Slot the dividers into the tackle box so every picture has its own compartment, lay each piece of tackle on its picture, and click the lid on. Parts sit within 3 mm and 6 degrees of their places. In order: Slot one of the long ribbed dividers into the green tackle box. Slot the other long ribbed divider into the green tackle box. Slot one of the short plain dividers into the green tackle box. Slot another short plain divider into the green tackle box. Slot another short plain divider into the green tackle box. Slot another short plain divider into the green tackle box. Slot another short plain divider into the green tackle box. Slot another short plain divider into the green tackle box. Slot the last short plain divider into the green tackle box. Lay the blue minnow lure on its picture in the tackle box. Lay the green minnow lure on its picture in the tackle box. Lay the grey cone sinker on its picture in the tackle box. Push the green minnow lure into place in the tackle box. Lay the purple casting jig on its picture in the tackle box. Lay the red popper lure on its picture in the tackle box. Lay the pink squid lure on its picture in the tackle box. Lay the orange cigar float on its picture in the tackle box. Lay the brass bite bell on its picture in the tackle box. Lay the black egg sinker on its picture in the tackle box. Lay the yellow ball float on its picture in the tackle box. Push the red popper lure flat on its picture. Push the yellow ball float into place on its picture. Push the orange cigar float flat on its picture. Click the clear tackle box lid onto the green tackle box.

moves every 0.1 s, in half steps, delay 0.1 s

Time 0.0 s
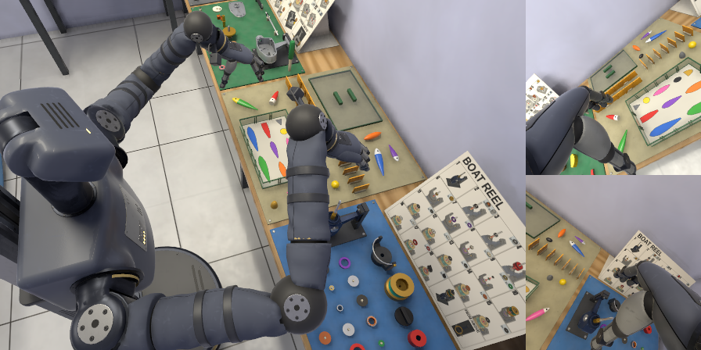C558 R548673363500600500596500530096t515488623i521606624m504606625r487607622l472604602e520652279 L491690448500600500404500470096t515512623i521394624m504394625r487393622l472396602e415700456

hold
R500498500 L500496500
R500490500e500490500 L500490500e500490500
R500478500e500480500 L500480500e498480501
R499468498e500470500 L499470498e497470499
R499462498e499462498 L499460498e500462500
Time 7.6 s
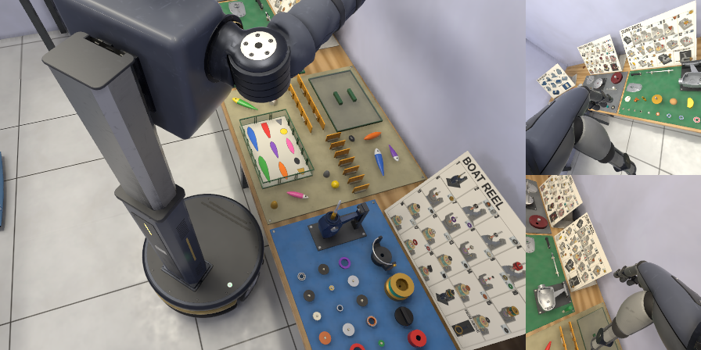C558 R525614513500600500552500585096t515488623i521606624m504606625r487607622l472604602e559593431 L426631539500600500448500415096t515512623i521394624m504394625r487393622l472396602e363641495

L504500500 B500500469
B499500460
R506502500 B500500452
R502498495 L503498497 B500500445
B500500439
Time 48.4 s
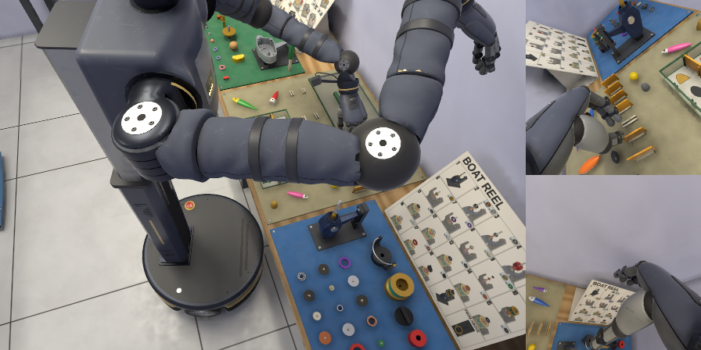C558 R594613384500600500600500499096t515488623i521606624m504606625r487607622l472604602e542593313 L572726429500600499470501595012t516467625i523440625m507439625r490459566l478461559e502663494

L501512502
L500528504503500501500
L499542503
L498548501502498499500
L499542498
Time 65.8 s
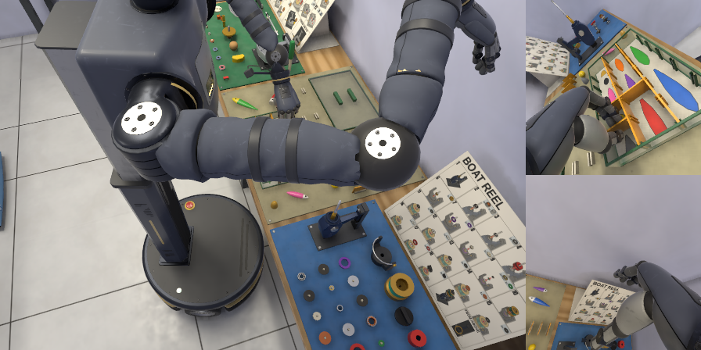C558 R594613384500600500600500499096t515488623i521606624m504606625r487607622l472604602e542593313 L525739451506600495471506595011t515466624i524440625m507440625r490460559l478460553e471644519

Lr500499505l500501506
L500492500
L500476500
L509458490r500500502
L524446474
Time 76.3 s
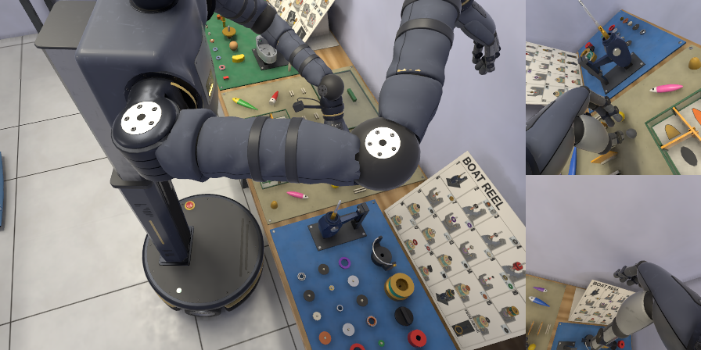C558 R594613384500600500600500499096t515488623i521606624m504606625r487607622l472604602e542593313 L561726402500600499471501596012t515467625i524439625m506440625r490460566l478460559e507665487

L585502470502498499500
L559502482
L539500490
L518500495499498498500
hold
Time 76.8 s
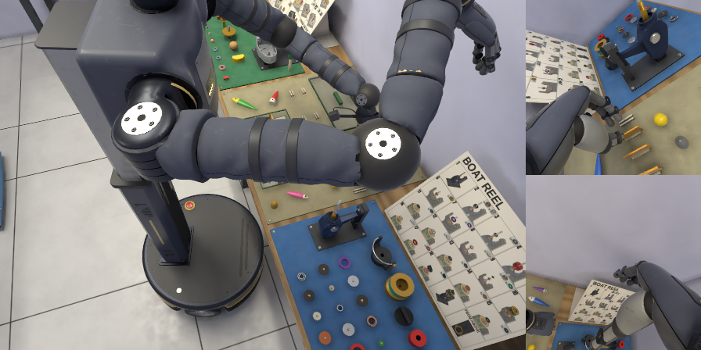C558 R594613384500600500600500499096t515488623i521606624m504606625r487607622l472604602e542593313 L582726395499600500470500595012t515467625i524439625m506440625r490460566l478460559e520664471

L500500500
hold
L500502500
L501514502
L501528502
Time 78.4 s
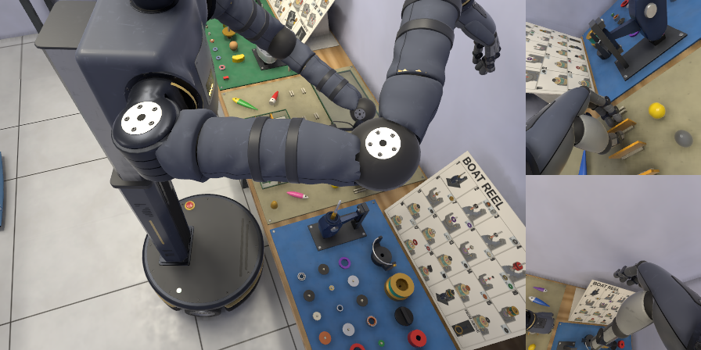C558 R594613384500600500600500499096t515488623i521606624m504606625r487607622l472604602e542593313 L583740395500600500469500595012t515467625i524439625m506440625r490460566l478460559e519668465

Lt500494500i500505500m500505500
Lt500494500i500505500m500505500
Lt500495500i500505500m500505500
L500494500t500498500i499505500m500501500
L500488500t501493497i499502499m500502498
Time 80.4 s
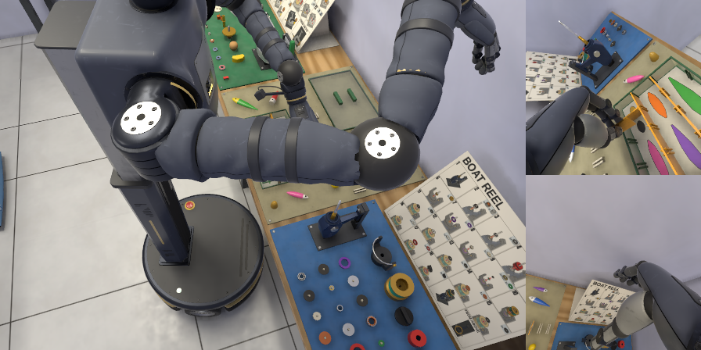C558 R594613384500600500600500499096t515488623i521606624m504606625r487607622l472604602e542593313 L536726418515599501470504595000t515459624i524446625m505446625r490459557l478458551e484658507

L496502501
hold
hold
L499508503502500499500
L499516503501500497500
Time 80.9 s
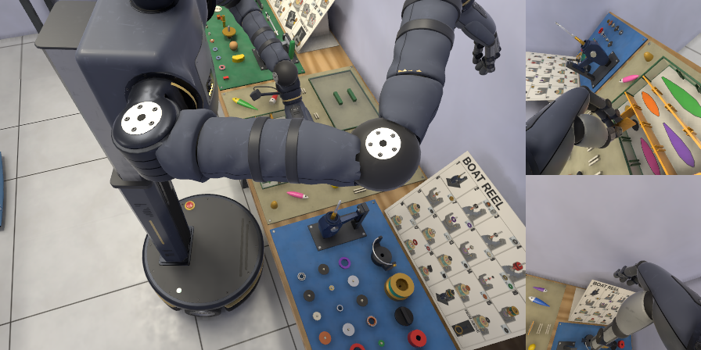C558 R594613384500600500600500499096t515488623i521606624m504606625r487607622l472604602e542593313 L534727419516599501471504595000t515459624i524446625m505446625r490458556l478458551e483658508

L499518503
L500514500
L497510499
L497506497
L499506498498498505500
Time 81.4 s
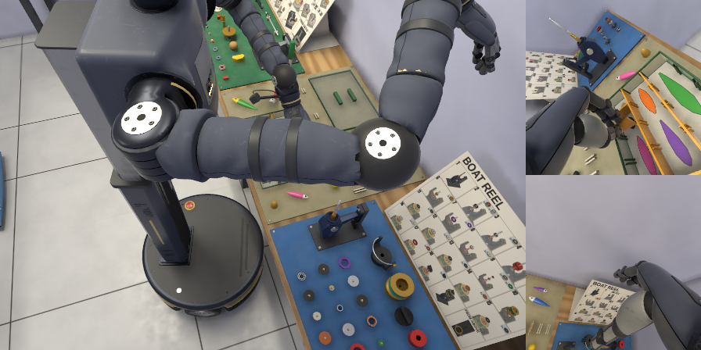C558 R594613384500600500600500499096t515488623i521606624m504606625r487607622l472604602e542593313 L534731420517599501471504596000t515459624i524446625m505446625r490458556l478458551e482659507

L503506501496498512500
L508506503494500517500
L510506503494500519500
L507502502496500512500
hold
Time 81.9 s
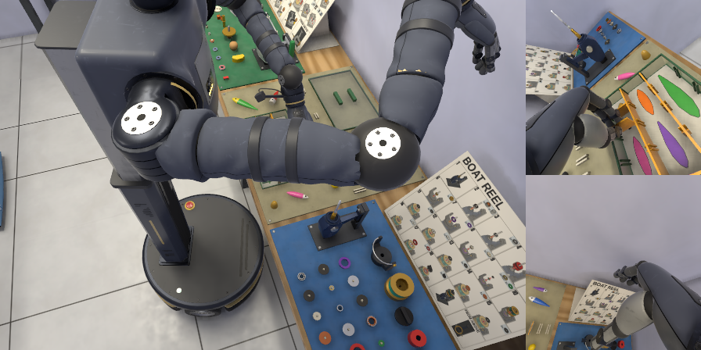C558 R594613384500600500600500499096t515488623i521606624m504606625r487607622l472604602e542593313 L535732420505600498469504595000t515459624i524446625m505446625r490458556l478458551e486658507

hold
hold
L500512500499500503500
L503524501498500505500
L502528499
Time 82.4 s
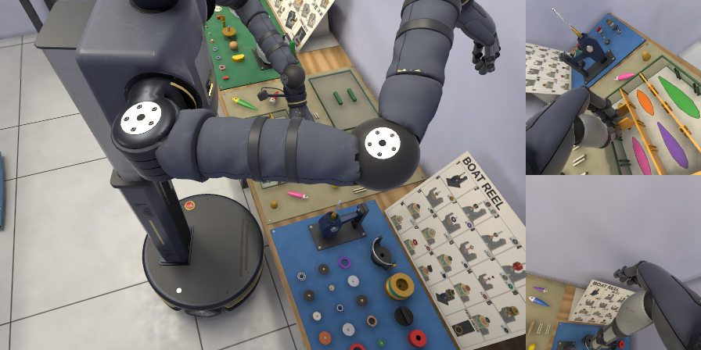C558 R594613384500600500600500499096t515488623i521606624m504606625r487607622l472604602e542593313 L535734420502600496469504595000t515459624i524446625m505446625r490458556l478458551e488658506

L500528500501500502500
L498522501
L498512501
L500506500
hold
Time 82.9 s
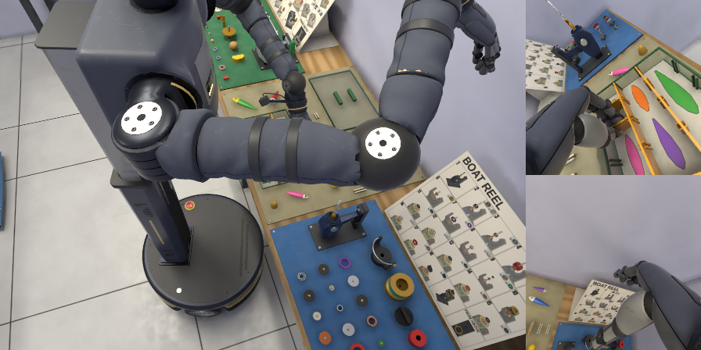C558 R594613384500600500600500499096t515488623i521606624m504606625r487607622l472604602e542593313 L535739420501600496469504595000t515459624i524446625m505446625r490458556l478458551e488660505

Lt501486495m500507497r500499500
hold
L500500500
hold
hold
hold
L500500500
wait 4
Lt500493498i499503499m500503499
Lt500501500i500499500m500499500
Lt500502500i500498500m500498500
Lt500503500i500497500m500497500
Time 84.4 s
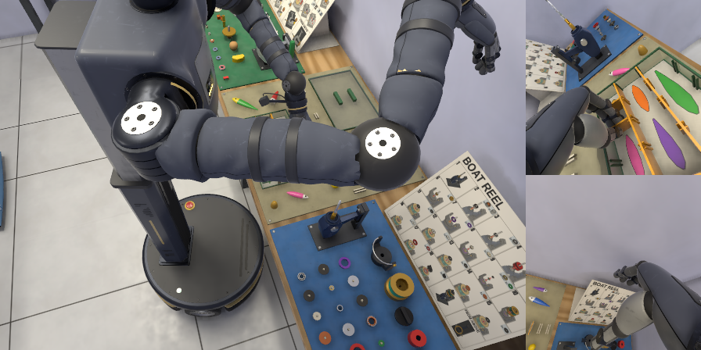C558 R594613384500600500600500499096t515488623i521606624m504606625r487607622l472604602e542593313 L535739420501600496469504595001t514461625i524445625m506445625r490457556l478458551e488660505

Lt500503500i500496500m500496500
Lt500506500i500495500m500495500r500501502l500501502
Li500498500m500497500r500503504l500501503
Li500499500r500502506l501502506
Lr500501503l500501503
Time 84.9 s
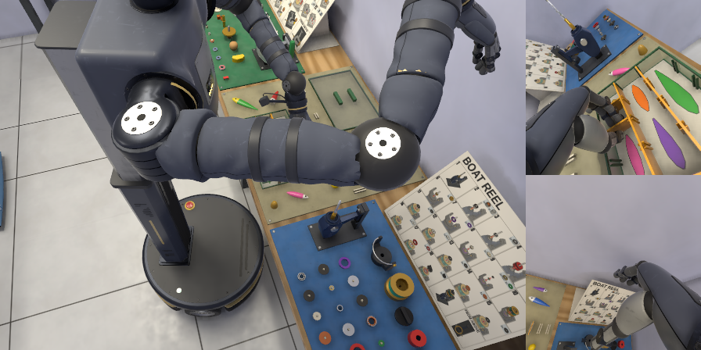C558 R594613384500600500600500499096t515488623i521606624m504606625r487607622l472604602e542593313 L535739420501600496469504595011t514466625i524440625m506440625r490459559l478459553e488660505

Lt501500500r500500502
L500490500r500500502l500500502
L500476500
L513456495r500500502
L532442488r500500502l500500502
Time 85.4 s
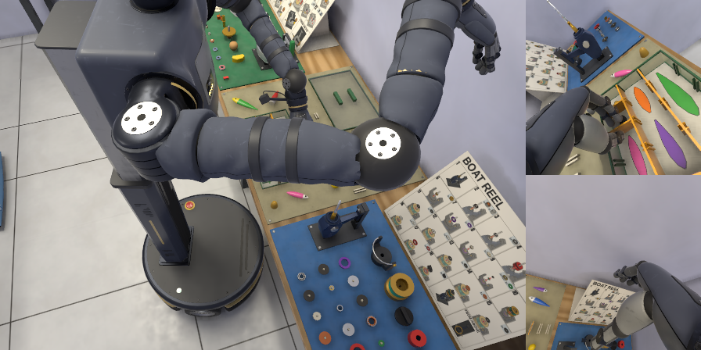C558 R594613384500600500600500499096t515488623i521606624m504606625r487607622l472604602e542593313 L535736420501600496469504595012t515467625i524440625m506440625r490460563l478460557e488659506

L565446475503500501500r500500502
L601464462r500500502
L623480453503500501500l501501501
L629492451503500501500
L618498455
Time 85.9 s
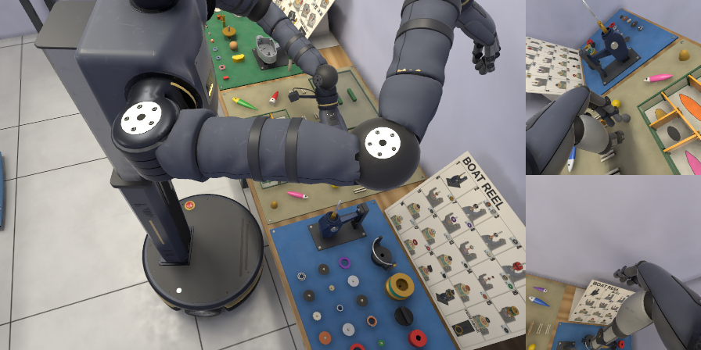C558 R594613384500600500600500499096t515488623i521606624m504606625r487607622l472604602e542593313 L559726411500600498469502595012t515467625i524440625m506440625r490460566l478460559e502660497

L597502463502498499500
L572502475502498499500
L547500484
L527500492
L509500496
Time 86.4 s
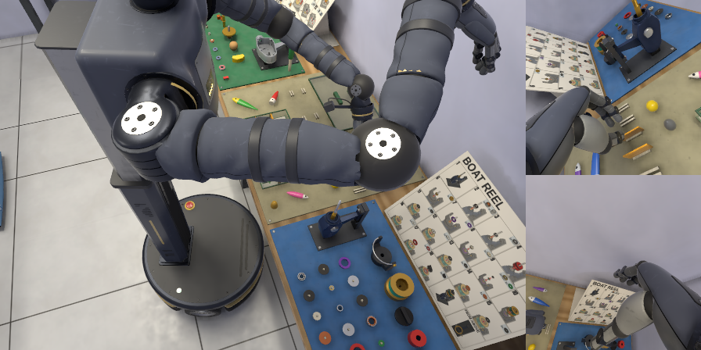C558 R594613384500600500600500499096t515488623i521606624m504606625r487607622l472604602e542593313 L579726404499600499469500595012t515467625i524440625m506440625r490460566l479461560e517662480

hold
hold
L500502500
L500514500502500499500
L499528503
L499542503
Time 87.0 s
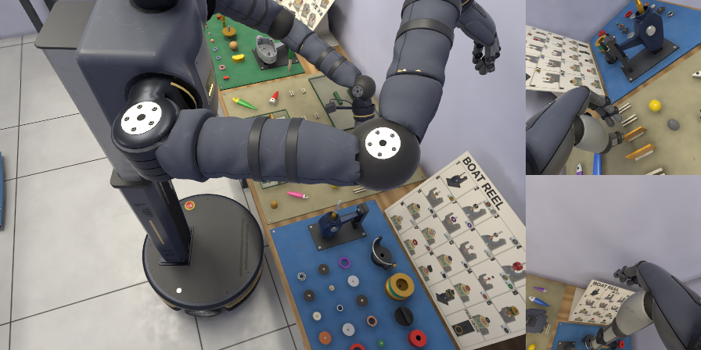C558 R594613384500600500600500499096t515488623i521606624m504606625r487607622l472604602e542593313 L580728403500600500469500595012t515467625i524440625m506440625r490460566l479461560e517663478

L499548503
L498544501
L500534500
L500522500
L500514500
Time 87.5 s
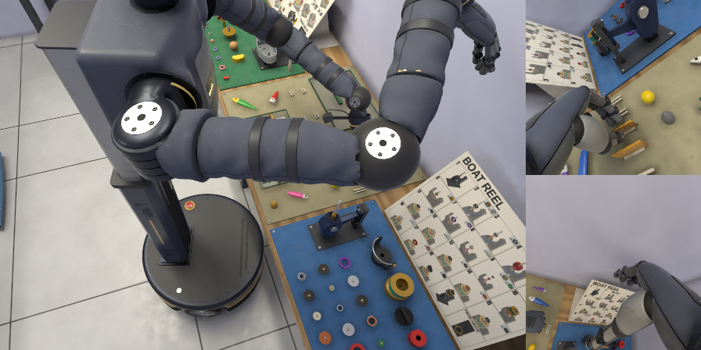C558 R594613384500600500600500499096t515488623i521606624m504606625r487607622l472604602e542593313 L580738404500600500469500595012t515467625i524440625m506440625r490460566l479461560e516666475

hold
hold
hold
Lt500494500i500504501m500505500
hold
Lt500494500i500505500m500505500
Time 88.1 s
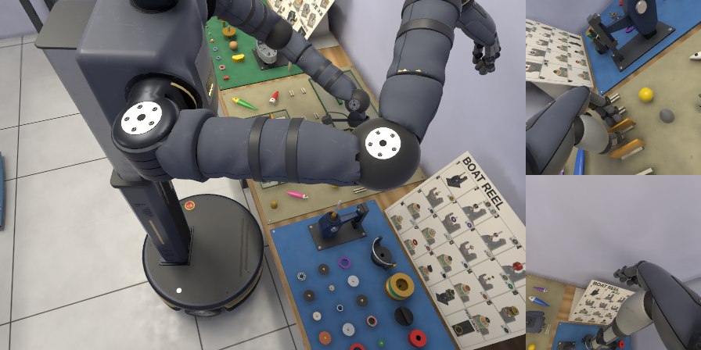C558 R594613384500600500600500499096t515488623i521606624m504606625r487607622l472604602e542593313 L580740404500600500469500595010t515466625i524441625m506440626r490460566l479461560e516667474

Lt500494500i500507500m500506500
L500498500t500496500m500503500
L500492500t500493497i499504498m500502498r500500499
L500482500t501487495i498505497m500504497r500500497l500500497
L500470500t502484493i498506496m500506496
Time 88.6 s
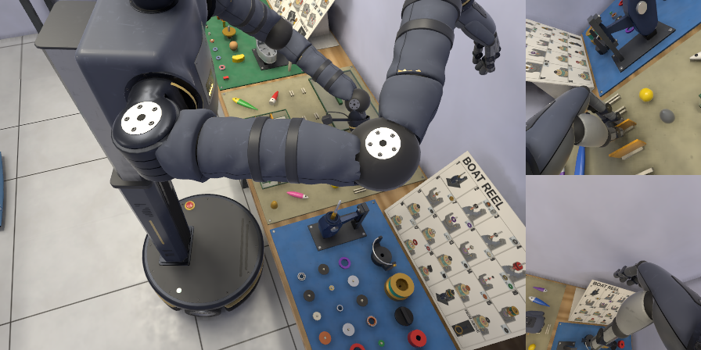C558 R594613384500600500600500499096t515488623i521606624m504606625r487607622l472604602e542593313 L580739404500600500469500595000t515460625i524447626m506446625r490460566l479461559e516666475

L492452501r500500497l501500497e504478528
L480432503501502497500t502486495i498508497m499507497r500500497l501499497
L448432509500502496500
L404454517500500494500r500500497l500500498
L371476526501500491500r500500497l500500498
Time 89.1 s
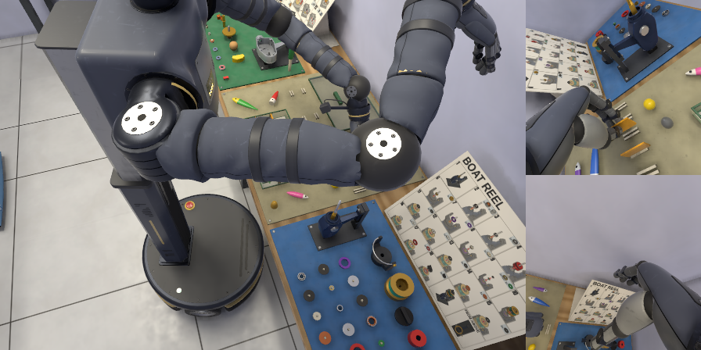C558 R594613384500600500600500499096t515488623i521606624m504606625r487607622l472604602e542593313 L575725405502600501469500595000t515459624i524446625m506446625r490460561l479460555e515661484

L360490525501502491500
L360500525501502491500
L360510525499500492500r500499498l500499498
L374514522499500492500
L393518517500502494500
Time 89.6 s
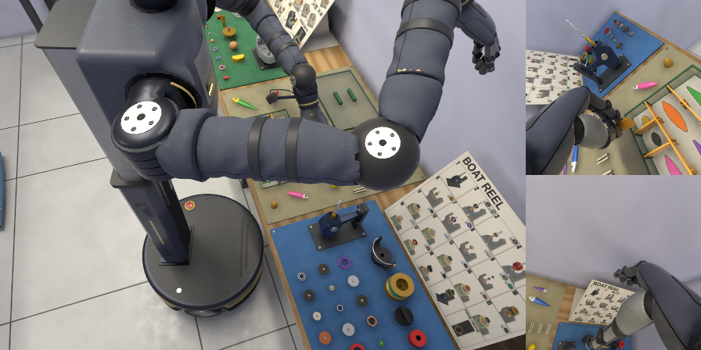C558 R594613384500600500600500499096t515488623i521606624m504606625r487607622l472604602e542593313 L540723412511599501470502595000t515459624i524446626m506446625r490460558l479460553e492660503

L420518513500502496500r499499499l500499499
L446516510501500497500
L472510504
L488506502r500498499
hold
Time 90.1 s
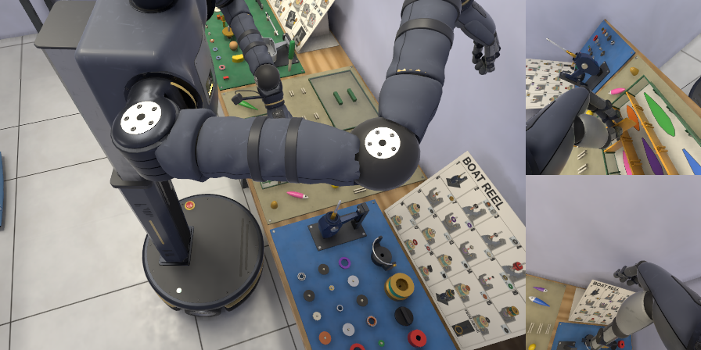C558 R594613384500600500600500499096t515488623i521606624m504606625r487607622l472604602e542593313 L520726415516599501470504595000t515459624i524446626m506446625r490458556l478458551e477659509

hold
hold
L501508502
L499516503499500498500
L498518501
L500514500
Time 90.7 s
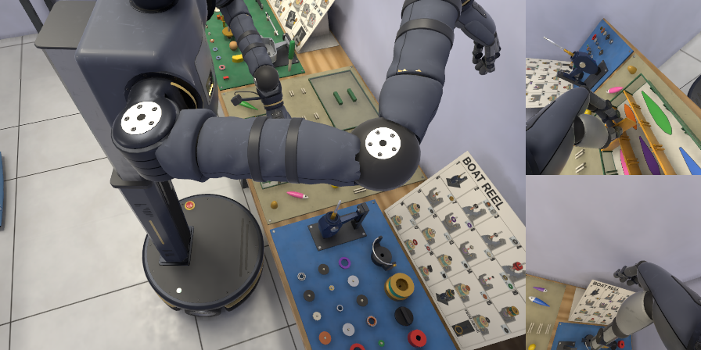C558 R594613384500600500600500499096t515488623i521606624m504606625r487607622l472604602e542593313 L520728415516599501470504595000t515459624i524446626m506446625r490457556l478458551e477659509

L497510499
L496506500498500501500
L500504500498500505500
L503506501496500512500
L507506502494500517500
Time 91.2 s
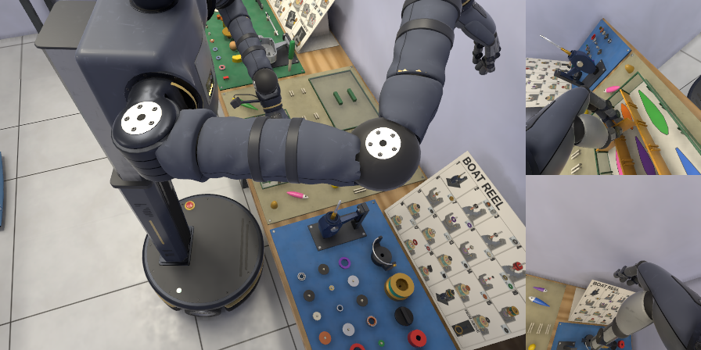C558 R594613384500600500600500499096t515488623i521606624m504606625r487607622l472604602e542593313 L520731415515599500470505595000t515459624i524446626m506446625r490457556l478458551e477660508

L508506503494500519500
L505502502497500514500
hold
L500500500
hold
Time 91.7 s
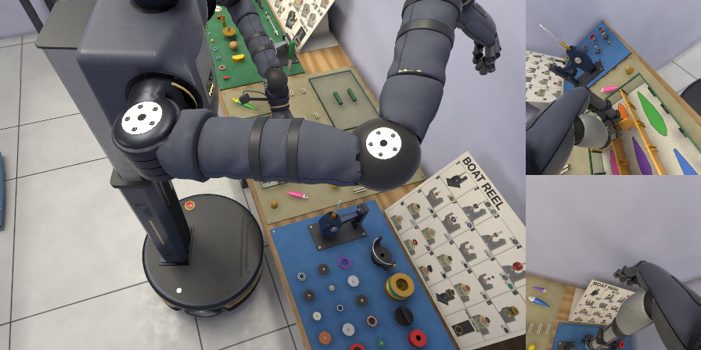C558 R594613384500600500600500499096t515488623i521606624m504606625r487607622l472604602e542593313 L521732415503600496470504595000t515459624i524446626m506446625r490457556l478458551e483658508

L500502500
L502510499498500505500
L502522499497500508500
L502528499
L500528500
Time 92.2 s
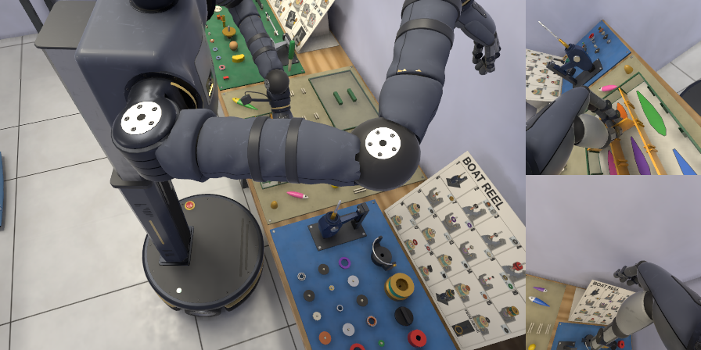C558 R594613384500600500600500499096t515488623i521606624m504606625r487607622l472604602e542593313 L521735415500600495470505595000t515459624i524446626m506446625r490457556l478458551e484658508

L498522501
L498514501
hold
hold
L500504500
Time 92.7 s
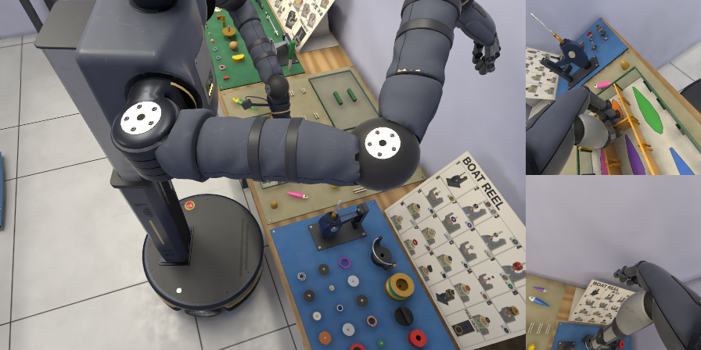C558 R594613384500600500600500499096t515488623i521606624m504606625r487607622l472604602e542593313 L521739415500600495469505595000t515459624i524446626m506446625r490457556l478458551e484660507

hold
L500500500
hold
hold
hold
L500500500
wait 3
Lt503486495
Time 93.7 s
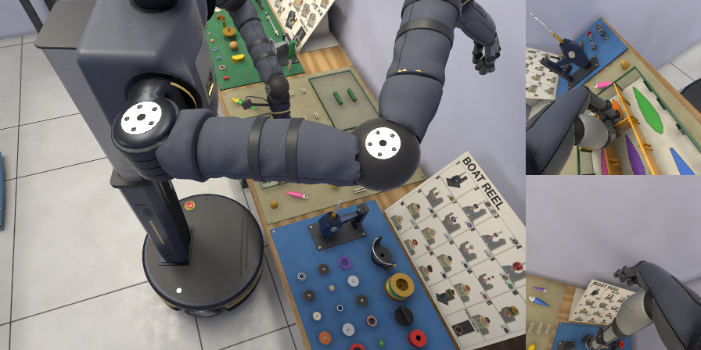C558 R594613384500600500600500499096t515488623i521606624m504606625r487607622l472604602e542593313 L521739415499600495470505595000t515459624i524446626m506446625r490457556l478458551e484660507

Lt501493498i499504499m500503499
Lt500501500i500499500m500499500
Lt500502500i500498500m500498500
Lt500503500i500497500m500497500
Lt500503500i500496500m500496500
Lt500505500i500495500m500495500r500502502l500501502
Lm500497500r500501504l500501503
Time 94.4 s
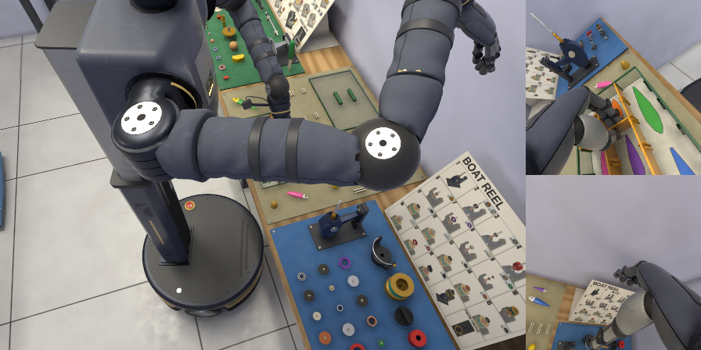C558 R594613384500600500600500499096t515488623i521606624m504606625r487607622l472604602e542593313 L521739415499600495470505595004t515462624i524443626m506443625r490457556l478458551e484660506

Lr500502507l501502506
Ll500501504
Lt500501500i499500500r500500504
L500492500r500500502l500500502
L500478500r500500502
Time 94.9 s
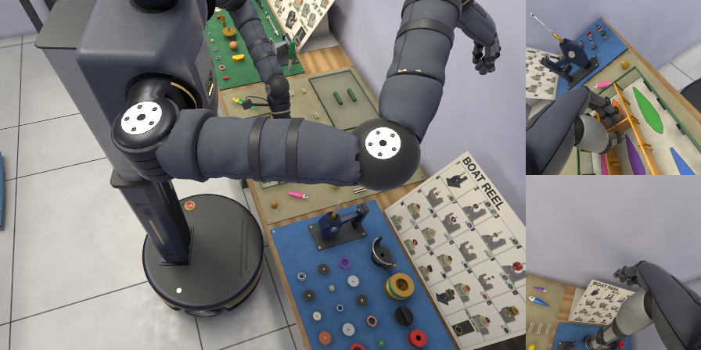C558 R594613384500600500600500499096t515488623i521606624m504606625r487607622l472604602e542593313 L521739415499600495470505595012t515466624i524439626m506440625r490459563l478460556e484659507

L511460500
L529444498r500500502l500500502
L561446496503500501500r500501501
L596462494504500500500r500501501l501500501
L617478492
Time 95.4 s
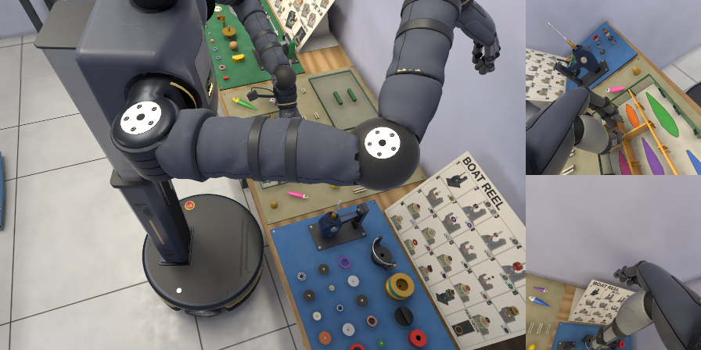C558 R594613384500600500600500499096t515488623i521606624m504606625r487607622l472604602e542593313 L528728415499600495469504595012t515467624i523439626m506440625r490459565l478460559e488656508

L622488490503500501500
L623496492
L623500492504500499500
L612500492
L595500492
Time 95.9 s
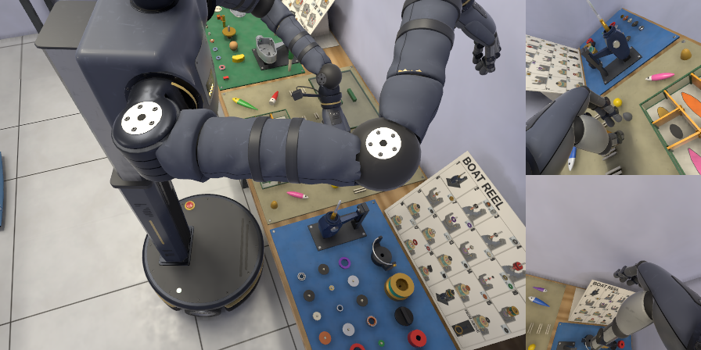C558 R594613384500600500600500499096t515488623i521606624m504606625r487607622l472604602e542593313 L560726413499600498470501595012t515467624i523439626m506440625r490460566l479460559e507657496

L569502495501500497500
L546502497
L525500499
L508498499502500499500
L501500502
